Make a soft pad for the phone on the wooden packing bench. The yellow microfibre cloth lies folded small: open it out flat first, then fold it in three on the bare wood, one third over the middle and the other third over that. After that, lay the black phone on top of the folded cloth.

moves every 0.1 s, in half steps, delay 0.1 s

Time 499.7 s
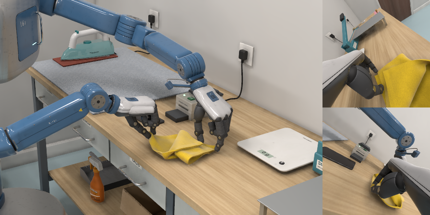C523 R493700677537591518582459539000t520555677i523577679m509564589r486561579l469559572e350689611 L544705665498600501429498570031t521469676i522395678m509438606r486443594l470445584e469636783

Lt500495500i500504500m500500498r500500498l500499499
R498498504 L497496502t501492499i501507499m500501495r500500496l501499496
Li500507499r500500496
Lm500500495r500500496l501499496
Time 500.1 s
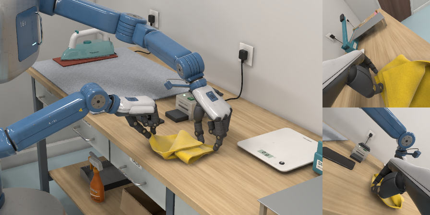C523 R493700677537591518582459539000t520555677i523577679m509564589r486561579l469559572e350689611 L544705664499600501429498570020t522462676i522402678m509439601r486443590l470444581e470634783

Lt500500501i500501500m500500495r500500496l500499497
Lr500499497l500499497
Li500499500m500499499l500500499
L498498504i499500500m500499502r499499501l500500501
Lm500500503r499500502l501501503
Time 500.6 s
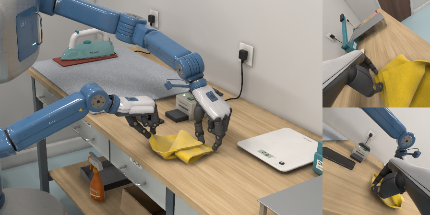C523 R493700677537591518582459539000t520555677i523576679m509564589r486561579l469559572e350689611 L544705664498600501429498570020t522462676i522403678m509438597r486442586l470443578e470634783

Lm500500503r500500503
Lm500500503r500500503l501501502
Ll500500502
Lm499500503r500500502l500500502
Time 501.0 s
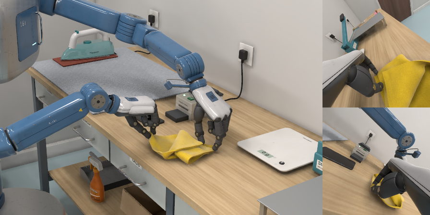C523 R493700677537591518582459539000t520555677i523576679m509564589r486561579l469559572e350689611 L544705664498600501429498570020t522462676i521403678m509438601r486442590l470444582e470634783

hold
Lt500501500
Li500500501r500500501
hold
Li500501500
Lt500499500m500500501l501500501
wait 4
L500492504
L502488508
L504488511499492498500
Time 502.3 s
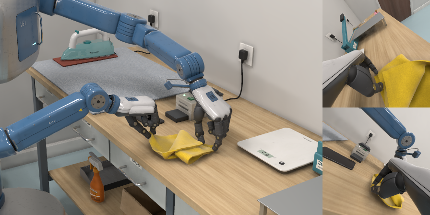C523 R493700677537591518582459539000t520555677i523576679m509564589r486561579l469559572e350689611 L544705664498600501429498570020t522462676i522402678m509439603r486443592l470444583e470634783

L504494514499486498500
L501500509500488500500t500505500i500498500m500499502r500500502l500501501
L498504504t500507500i500496500
L495506499l500500501
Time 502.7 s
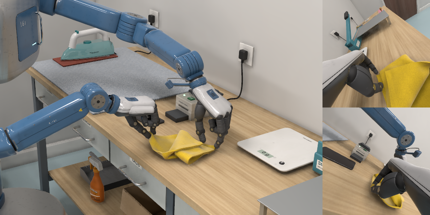C523 R493700677537591518582459539000t520555677i523576679m509564589r486561579l469559572e350689611 L546704666499600501424499565022t522463676i522402678m509439604r486443593l470444584e470634785

L496506500m500500501
Lt500501500
hold
hold
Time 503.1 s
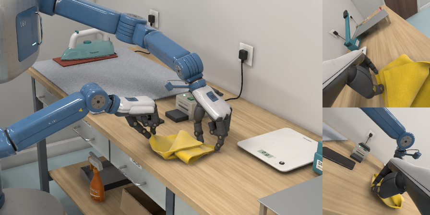C523 R493700677537591518582459539000t520554677i523576679m509564589r486561579l469559572e350689611 L545705665499600501424498565029t522468676i522399678m509438605r486443594l470444585e470634784

hold
hold
hold
hold
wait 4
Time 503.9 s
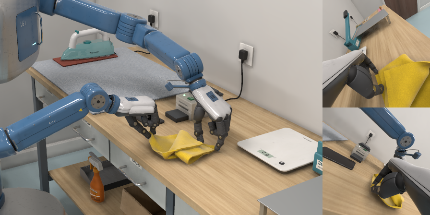C523 R493700677537591518582459539000t520554677i523576679m509564589r486561579l469559572e350689611 L545705666499600501424498565029t522469676i522399678m509438605r486443594l470444585e470634784

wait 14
L498500504
L498502504498500497500
L498506504
L498506504498500497500
L498504504t499500500
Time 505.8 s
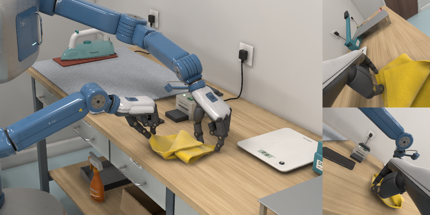C523 R493700677537591518582459539000t520554677i523576679m509564589r486561579l469559572e350689611 L545706666500600500424500565029t522469676i522399678m509438605r486443594l470444585e470635785

L498504504
L498504504t499498500i499503500
L496504505t499496500i499505500
L492504507t500496500i500505500
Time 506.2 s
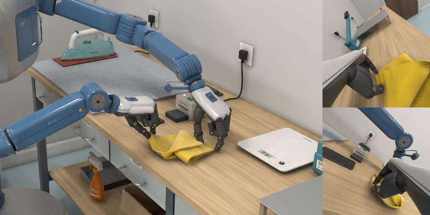C523 R493700677537591518582459539000t520554677i523576679m509564589r486561579l469559572e350689611 L545706666500600500424500565028t522468676i521400678m509438605r486443594l470444585e470635785

L493504509t500496500i500506500
L493504509t500496500i500506500
L493502509i500506500
L492502507t499497500i500507499
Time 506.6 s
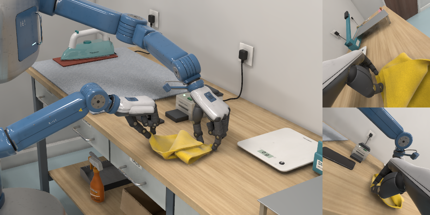C523 R493700677537591518582459539000t520555677i523576679m509564589r486561579l469559572e350689611 L544706667500600500424500565019t522463676i522407679m509438605r486443594l470444585e470636787

L493504509t500497501i501507500
L493504509i500506500
L493504509t500497500i500505500
L492504507t499496500i500506500
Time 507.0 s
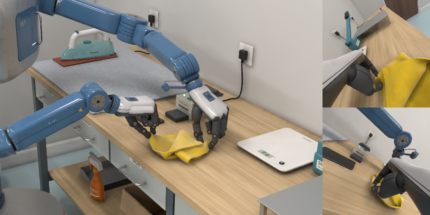C523 R493700677537591518582459539000t520555677i523576679m509564589r486561579l469559572e350689611 L543706667501600500424500565010t522458677i522415678m509438605r486443594l470444585e471636789

L492504507i501506500
L493502509t500497501i501506500
L493504509t500496500i501506500
L493504509t500496500i501506499
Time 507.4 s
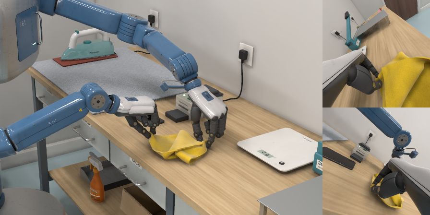C523 R493700677537591518582459539000t520555677i523576679m509564589r486561579l469559572e350689611 L542706668501600500424501565001t522452677i523422679m509438605r486443594l470444585e471636790

L493504509t500495500i501507499
L493504509t500496500i501506498
L493504509t499495500i500502499
L493504509t499499500i500503499
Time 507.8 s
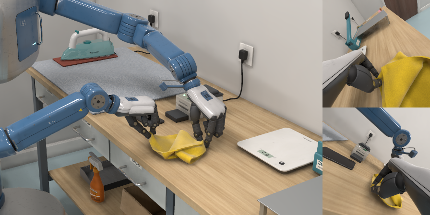C523 R493700677537591518582459539000t520555677i523576679m509564589r486561579l469559572e350689611 L541706669501600500424501565000t522449677i523423679m509438605r486443594l470444585e472637792

Lt500491497i502513496m500500498r500500498l500500499
Lt502481493i505525491m500500495r500500496l501500496
Lt503470488i506534485r500500496
Lm500500495r500500496l501499496
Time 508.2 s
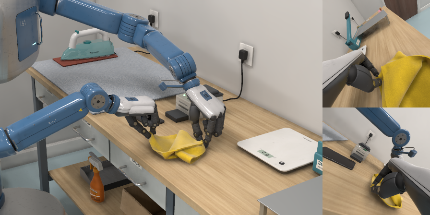C523 R493700677537591518582459539000t520555677i523576679m509564589r486561579l469559572e350689611 L541706670501600500424501565000t523447676i526424679m509438602r486443591l470444582e472637793

Lm500500496r500500496l501499496
Lm500500496r500500496
Lm500500496r500499496l500499497
Lm500500496r499499496l500499497
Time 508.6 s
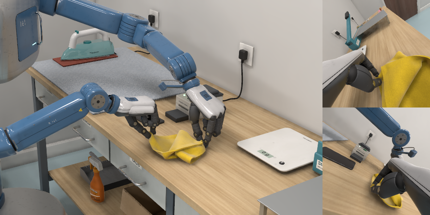C523 R493700677537591518582459539000t520555677i523576679m509564589r486561579l469559572e350689611 L541706669501600500424501565000t522447676i524425679m509438596r486442586l470443577e472637792

Lm500500496r499499496l500499497
Lm500499496r500499496l500499497
hold
Lm500498498r500498498l500499498
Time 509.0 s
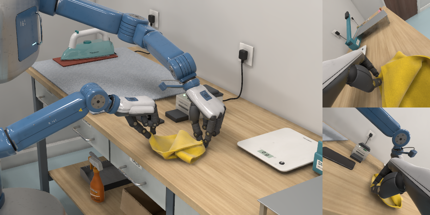C523 R493700677537591518582459539000t520555677i523576679m509564589r486561579l469559572e350689611 L541706670501600500424501565000t522447676i524425679m509437591r486441581l469442573e472637792

hold
Lm500499499r499498499
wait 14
R498492501 L498492504
R500488500 L500482504
R501480497 L503464505
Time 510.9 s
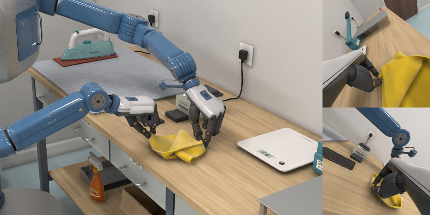C523 R493700677537591518582459539000t520555677i523576679m509564589r486561579l469559572e350689611 L541705670501600500424501565000t522447676i524425679m509436589r486439580l469441572e472637793

R500474496 L506450506497500499500
R498466489497496506500 L510436508491498496500
R498462485493492511500 L511430510483494491500e511484531
R500458477491488517500 L516426511479492487500
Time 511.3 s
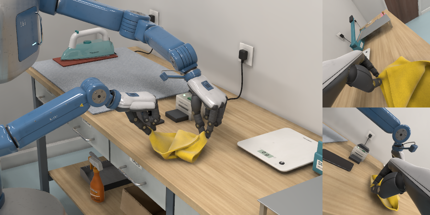C523 R493695675534592517583462541000t520554677i523576679m509564589r486561579l469559572e352686609 L543696670503600496423505564000t522447676i524425679m509436589r486439580l469441572e473634795

R499458475490488518500 L517426509476492486500
R498462478491490517500 L513438506480494489500
R498470485494492513500t505534487 L509454504485496490500
R498484492 L504474502492498495500
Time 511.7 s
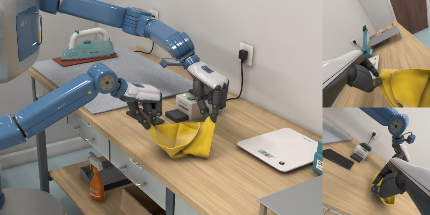C523 R493688670523596513583474549000t520554677i523576679m509564589r486561579l469559572e361677603 L546682671512598482421520558000t522447676i524424679m509436589r486439580l469441572e475632805

hold
hold
hold
R498496504
hold
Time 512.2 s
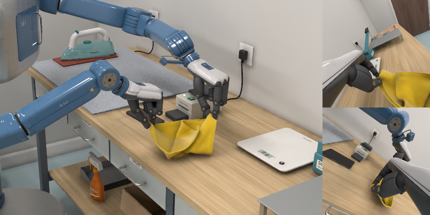C523 R493687669521597513583476550000t520555677i523577679m509564589r486561579l469559572e363675603 L547680671513597480421522558000t522447676i524424679m509436589r486439580l469441572e475632806

hold
hold
hold
hold
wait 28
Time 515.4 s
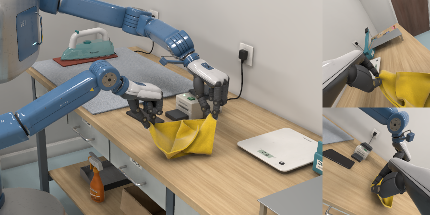C523 R493687669521597513583476550000t520555677i523577679m509564589r486561579l469559572e363675603 L547680671513597480421522558000t522447676i524424679m509436589r486439580l469441572e475632806

hold
hold
hold
hold
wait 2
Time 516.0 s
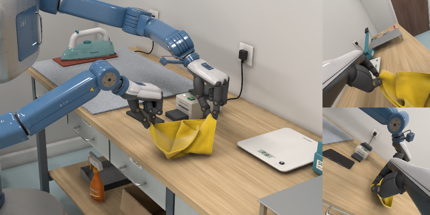C523 R493687669521597513583476550000t520555677i523577679m509564589r486561579l469559572e363675603 L547680671513597480421522558000t522447676i524424679m509436589r486439580l469441572e475632806

hold
hold
hold
hold
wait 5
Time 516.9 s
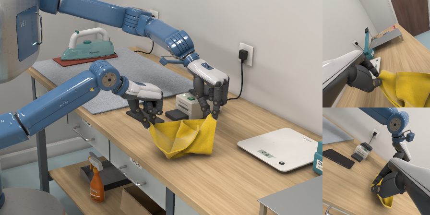C523 R493687669521597513583476550000t520555677i523577679m509564589r486561579l469559572e363675603 L547680671513597480421522558000t522447676i524424679m509436589r486439580l469441572e475632806

hold
hold
hold
hold
hold
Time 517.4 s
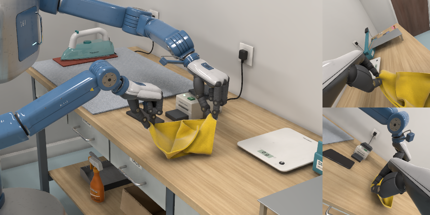C523 R493687669521597513583476550000t520555677i523577679m509564589r486561579l469559572e363675603 L547680671513597480421522558000t522447676i524424679m509436589r486439580l469441572e475632806

hold
hold
hold
hold
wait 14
